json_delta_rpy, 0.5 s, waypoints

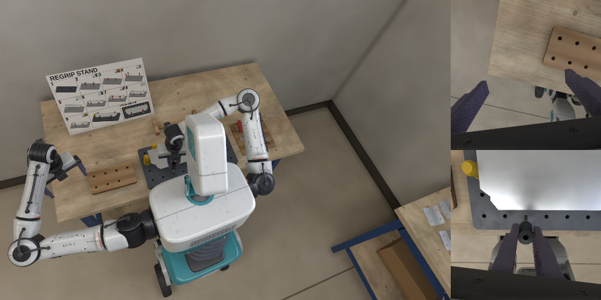R 322 4 110, 0 0 -100, -18 -98 0, 23. L 354 422 169, 1 0 -100, 35 -94 0, 128. Base. Camera -234 197 1328, 39 -32 -87, -40 -90 15

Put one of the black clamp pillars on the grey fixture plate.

{"right": {"position": {"x": 0.1, "y": 0.8, "z": -10.2}, "grip": 0.00}}
